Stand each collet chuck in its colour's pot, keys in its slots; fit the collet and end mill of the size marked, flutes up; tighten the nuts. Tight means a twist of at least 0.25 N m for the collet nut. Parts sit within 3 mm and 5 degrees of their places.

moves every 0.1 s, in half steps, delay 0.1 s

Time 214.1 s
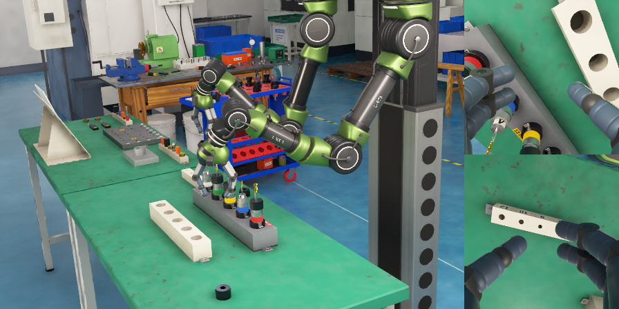C517 R468642809500600500572500431026t500478645i512521647m488521646e546643793 L482651654500600501401500512048t500533646i512468647m488468647e574632676

L509548331499464502500
L509548331497464501500
L509548331497464501500
L509548331497466501500
L509548331499466502500
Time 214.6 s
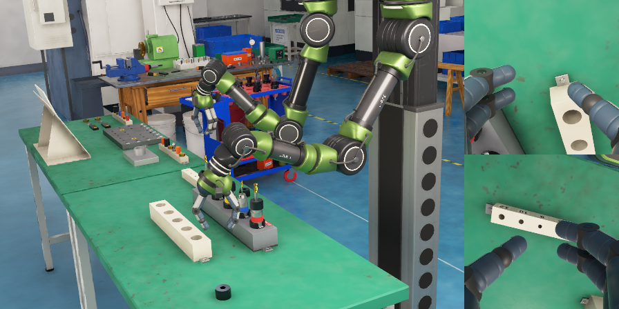C517 R468642809500600500572500431026t500478645i512521647m488521646e546643793 L483661620501600501401501488048t500533646i512468647m488468647e573628663

L510550334499466502500
L510552348499468502500
L509552369497470501500
L508554413497478501500
L504552453497484501500
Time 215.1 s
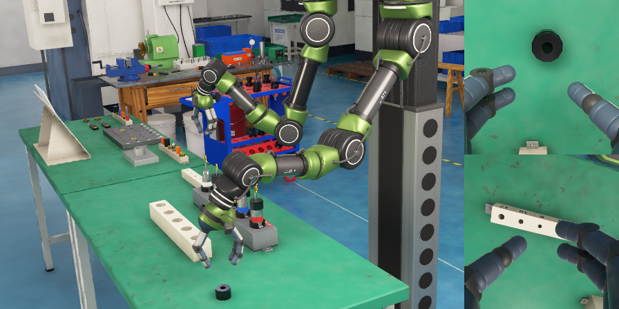C517 R468642809500600500572500431026t500478645i512521647m488521646e546643793 L485672591500600501406501467048t500533646i512468647m488468647e569618650

L502538482
hold
hold
hold
hold
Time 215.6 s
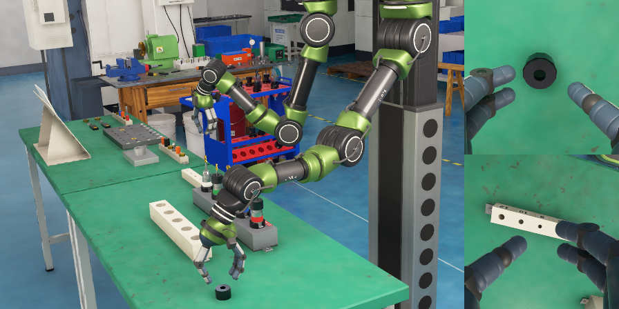C517 R468642809500600500572500431026t500478645i512521647m488521646e546643793 L485677589500600500407500464048t500533646i512468647m488468647e569617649

hold
hold
hold
L501498503
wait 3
L503520502t500499500i500501500m500501500
L503542502
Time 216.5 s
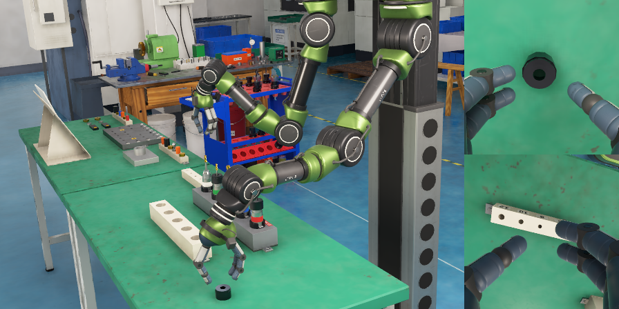C517 R468642809500600500572500431026t500478645i512521647m488521646e546643793 L484677589500600500407500464048t500533646i512468647m488468647e569617649

L503554502
L503552502
L503536502
L503520502
hold
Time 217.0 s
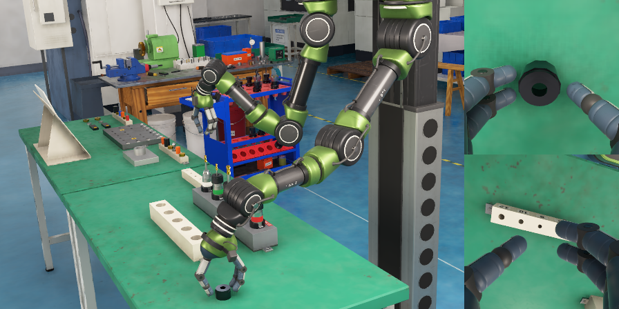C517 R468642809500600500572500431026t500478645i512521647m488521646e546643793 L485687589500600500407500464046t500532646i512469647m488469647e568616649

hold
hold
Lt500496500i500504500m500504500
Lt500495500i500505500m500505500
Lt500495500i500505500m500505500
Lt500495500i500505500m500505500
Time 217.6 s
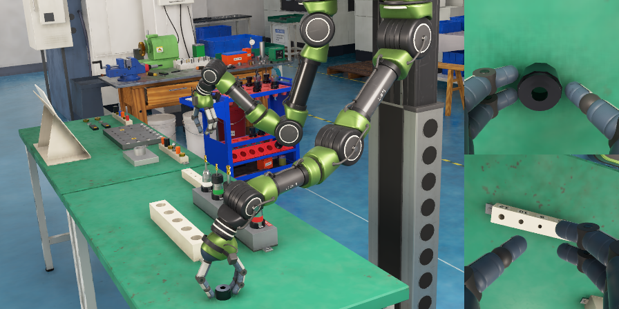C517 R468642809500600500572500431026t500478645i512521647m488521646e546643793 L485687589500600500407500464039t500529646i512472647m488473647e568616649

Lt500495500i500505500m500505500
Lt500495500i500505500m500505500
Lt500497499i500502499m500502499
L502494501t500493497i500505498m500505498
L503474502500502500500t500489496i500508497m500508497
L504450509500508500500
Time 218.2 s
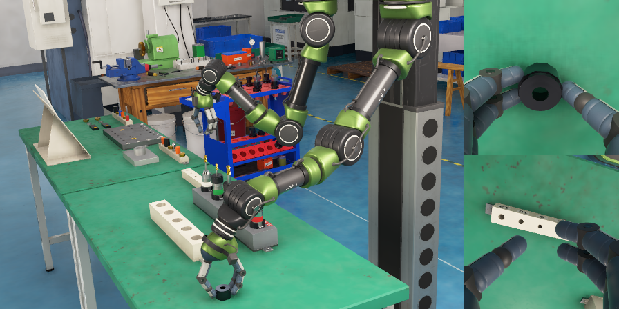C517 R468642809500600500572500431026t500478645i512521647m488521646e546643793 L485687589500600500407500464032t500525645i512475646m488476646e568617649

L509430541500514500500i500509498m500509498
L514420580500522500500
L519416616500528500500
L523416640500532500500m500508498
L528420652500534500500
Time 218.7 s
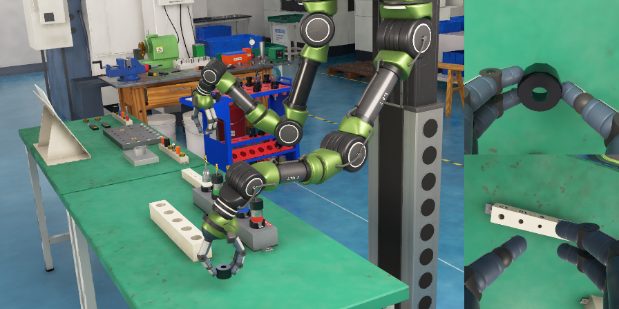C517 R468642809500600500572500431026t500478645i512521647m488521646e546643793 L486673601500600500403500476031t500524645i512476646m488476646e575627658

L529422657501534498500
L528422659501536498500
L528422659501536498500
L528422659503536499500
L528422659503534499500
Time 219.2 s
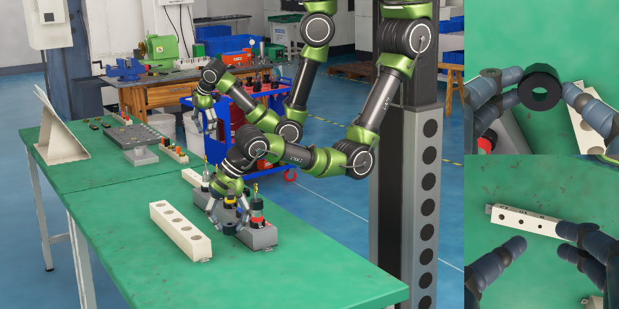C517 R468642809500600500572500431026t500478645i512521647m488521646e546643793 L491658632499600499400499499031t500524645i512476646m488476646e581635671

L528422659501534498500
L527424661501536498500
L527426661501536498500
L528432659501534498500
L526456644503532499500
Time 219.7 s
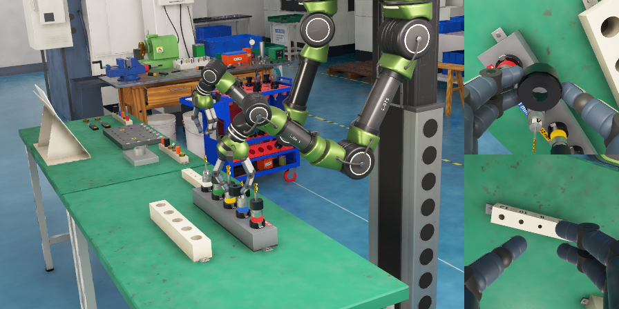C517 R468642809500600500572500431026t500478645i512521647m488521646e546643793 L496643664499600499403500523031t500524645i512476646m488476646e582637681

L522484623503528499500
L516518581503522499500
L510542544501516498500
L505550515
L502548504
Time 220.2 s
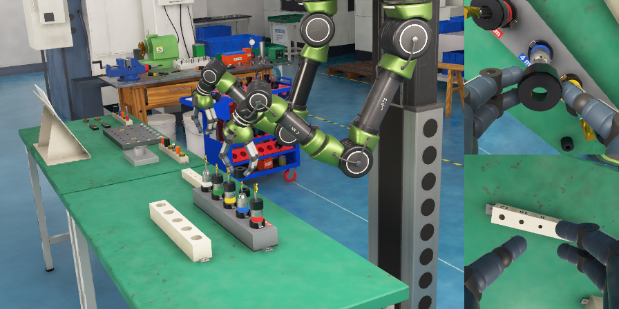C517 R468642809500600500572500431026t500478645i512521647m488521646e546643793 L499643683500600499408500539031t500524645i512476646m488476646e585639687

L503534499
L503516499502502501500
hold
hold
hold
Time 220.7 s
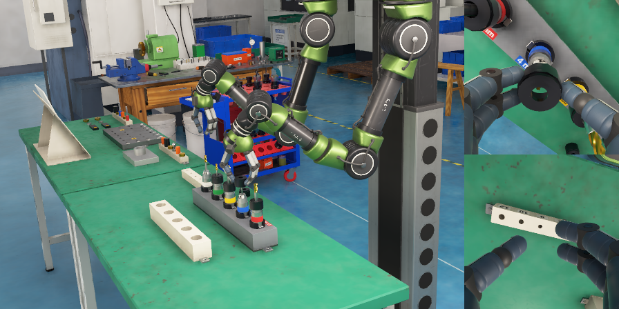C517 R468642809500600500572500431026t500478645i512521647m488521646e546643793 L499649683500600500408500540031t500524645i512476646m488476646e587640687

hold
hold
hold
L504500498
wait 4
L504500500
L504502500
L504506500
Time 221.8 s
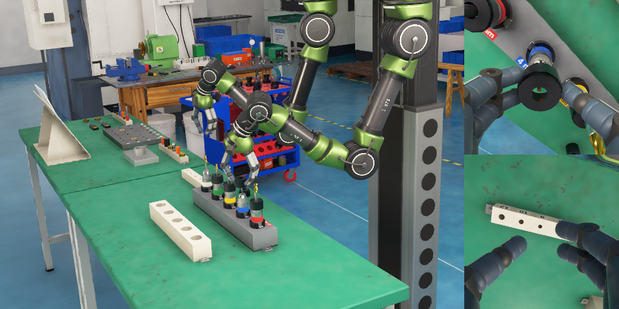C517 R468642809500600500572500431026t500478645i512521647m488521646e546643793 L500649683500600500408500540031t500524645i512476646m488476646e588640687

L503508499
L503510499
L503512499
L503516499
L503520499
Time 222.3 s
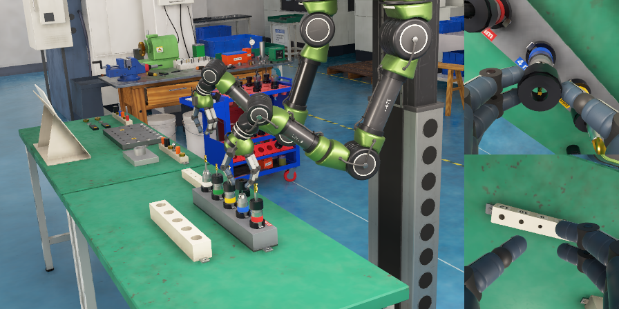C517 R468642809500600500572500431026t500478645i512521647m488521646e546643793 L500652683500600500408500540031t500524645i512476646m488476646e589641687

L503524499
L503526499
L503528499
L503522499
L503516499
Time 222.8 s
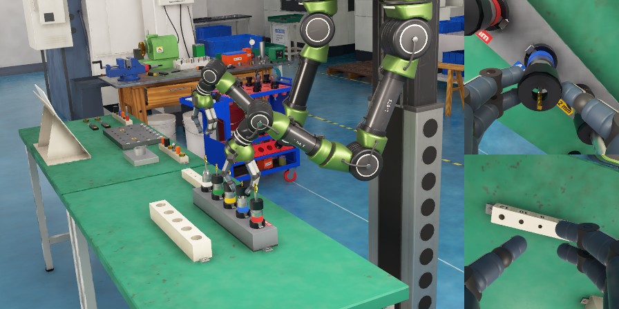C517 R468642809500600500572500431026t500478645i512521647m488521646e546643793 L500657683500600500408500540031t500524645i512476646m488476646e592642687

L503508499
L501504498
L501502498
L504500498
hold
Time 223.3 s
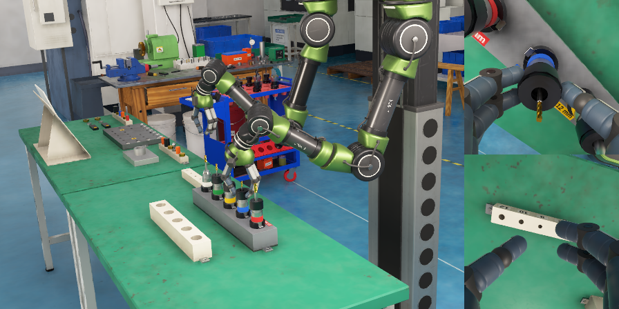C517 R468642809500600500572500431026t500478645i512521647m488521646e546643793 L500659683500600500408500540031t500524645i512476646m488476646e592642687

L504498500
L503498502
L502500501
hold
L503502499
L503502499
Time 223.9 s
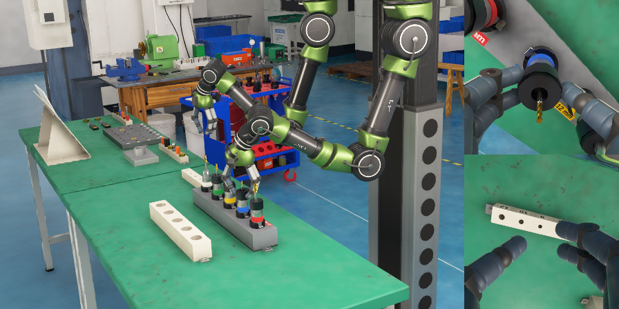C517 R468642809500600500572500431026t500478645i512521647m488521646e546643793 L500659683500600500408500540031t500524645i512476646m488476646e592642687

L503502499
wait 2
L503500499t500495499i500504499m500504499
Lt500499500i500501500m500500501
Lt500501500i500498500m500498500
L503498499t500503500i500497500m500497500
L503478499t500504500i500496500m500496500
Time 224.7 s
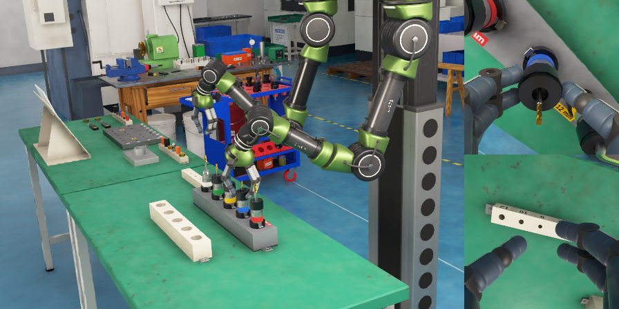C517 R468642809500600500572500431026t500478645i512521647m488521646e546643793 L500659683500600500408500540034t500526645i512475647m488475647e592642687

L503454499t500507500i500494500m500494500
L503428499t500505500
L503410499
L503392502500506500500
L503386514500512500500t500501500
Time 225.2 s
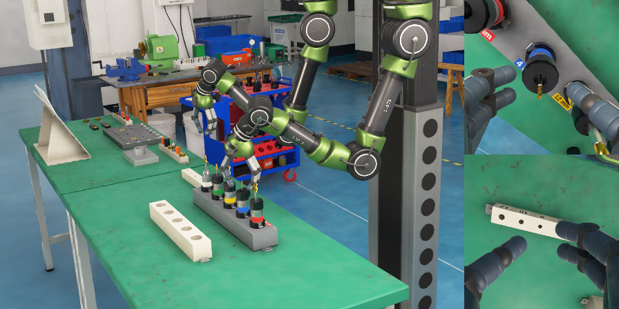C517 R468642809500600500572500431026t500478645i512521647m488521646e546643793 L500648683500600500409500540047t500532645i512469647m488469647e586640686

L505418555500518500500
L506462600498522499500
L508508635498524499500
L507536651500524500500
L508556653500524500500
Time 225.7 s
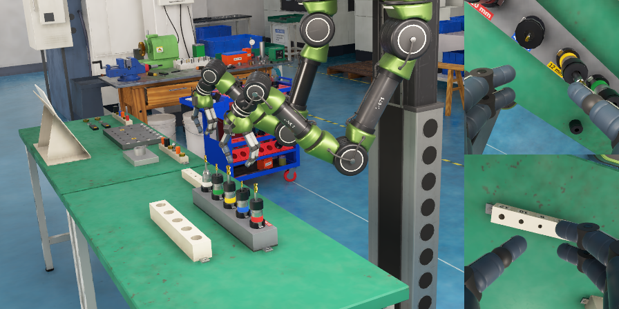C517 R468642809500600500572500431026t500478645i512521647m488521646e546643793 L500638698500600499415500552048t500533645i512468647m488468647e582638692

L507566651503524499500
L506570648502524501500
L507574646502524501500
L507574646502524501500
L507574646502524501500
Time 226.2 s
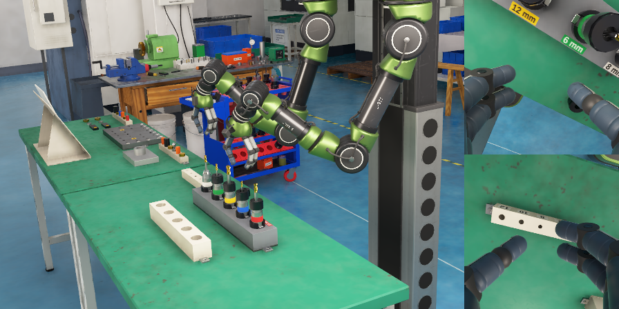C517 R468642809500600500572500431026t500478645i512521647m488521646e546643793 L501651729500600499424501566048t500533645i512468647m488468647e587640701

L507576646502524501500
L508578642502524501500
L506580622502522501500
L505580598502520501500
L504574561502514501500
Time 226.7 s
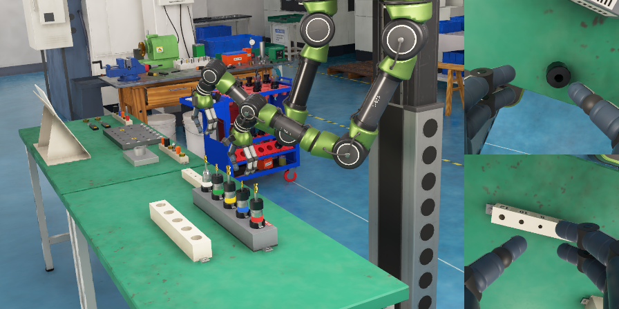C517 R468642809500600500572500431026t500478645i512521647m488521646e546643793 L502667756500600499436501577048t500533645i512468647m488468647e587639709

L503562530502510501500
L504540509
hold
L503506499
hold
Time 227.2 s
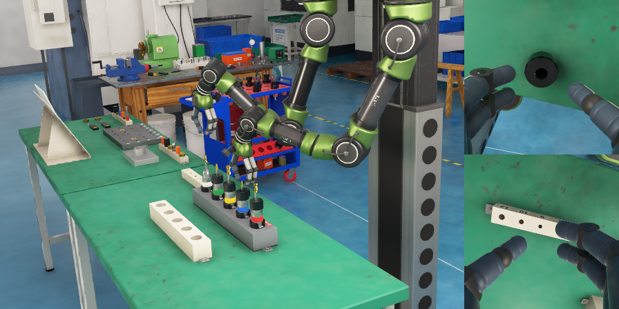C517 R468642809500600500572500431026t500478645i512521647m488521646e546643793 L502677762500600500441500580048t500533645i512468647m488468647e588639710

hold
hold
L501514498t500499500i500501500m500501500
L500528500
L500542500
L503546499
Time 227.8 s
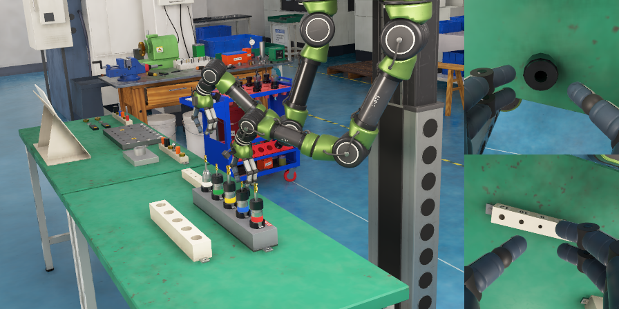C517 R468642809500600500572500431026t500478645i512521647m488521646e546643793 L501680762500600500441500580047t500532645i512469647m488469647e588639710

L503544499
L503536499
L503522499
hold
hold
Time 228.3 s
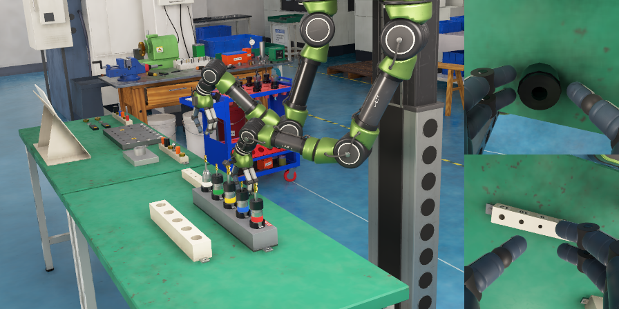C517 R468642809500600500572500431026t500478645i512521647m488521646e546643793 L501687762500600500441500580046t500532645i512469647m488469647e589639709

hold
hold
Lt500495500i500505500m500505500
hold
Lt500495500i500505500m500505500
Lt500495500i500505500m500505500
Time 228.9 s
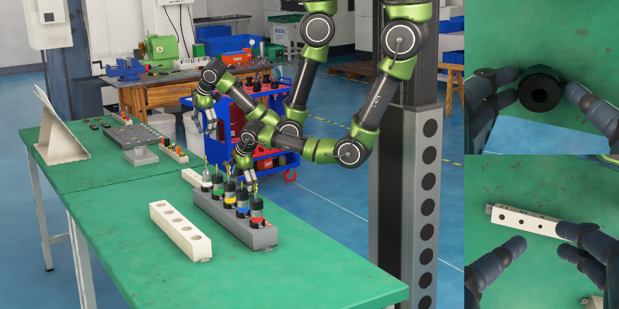C517 R468642809500600500572500431026t500478645i512521647m488521646e546643793 L501687762500600500441500580038t500528645i512473647m488473647e589639709

Lt500495500i500505500m500505500
Lt500501500i500505500m500501500
Lt500497499i500503499m500503499
L503496499t500492497i500505498m500506498
L501476498t500488496i500507497m500508497
L498450496500498500500i500507498m500508498
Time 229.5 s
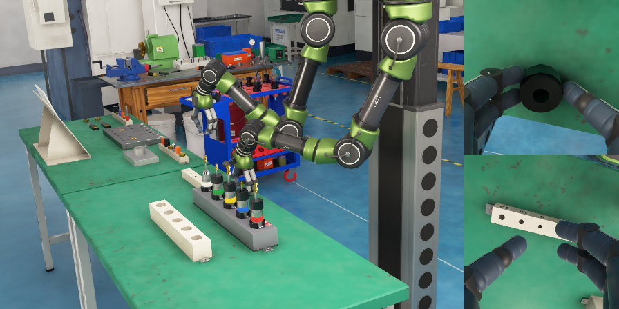C517 R468642809500600500572500431026t500478645i512521647m488521646e546643793 L501687762500600500441500580033t500526645i512476646m488476647e589639709

L480418487502494501500
L461396476500492500500t500490498m500509498
L441378463500490500500i500508498
L427366454500488500500
L420360450500488500500
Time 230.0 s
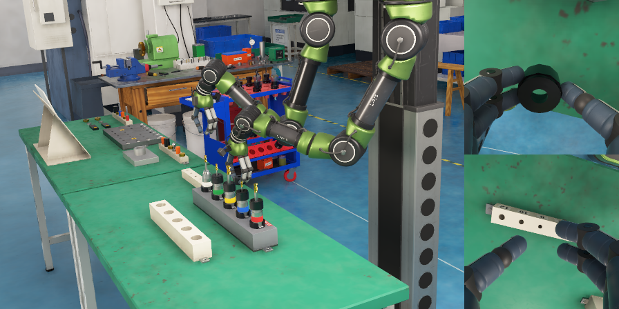C517 R468642809500600500572500431026t500478645i512521647m488521646e546643793 L495670758500600500437500578032t500525645i512476646m488476647e581635710

L418358446500488500500
L416360445500488500500
L416368445500488500500
L423400449499488502500
L435440457499490502500
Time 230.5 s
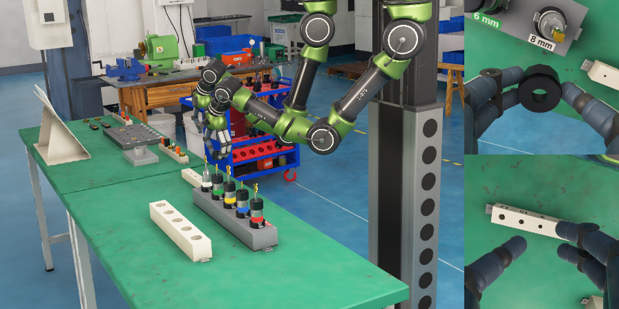C517 R468642809500600500572500431026t500478645i512521647m488521646e546643793 L477643748500600501431500572032t500525645i512476646m488476647e563623711

L459488472
L479522485500496500500
L494542494
L501542498
L504530498499498502500
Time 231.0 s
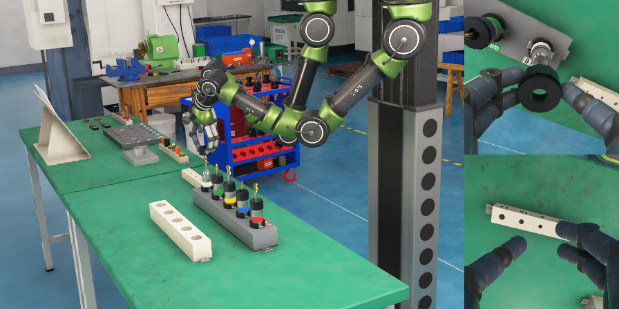C517 R468642809500600500572500431026t500478645i512521647m488521646e546643793 L470643744500600500428500569032t500525645i512476646m488476647e560621710

hold
hold
L503500499
hold
hold
hold
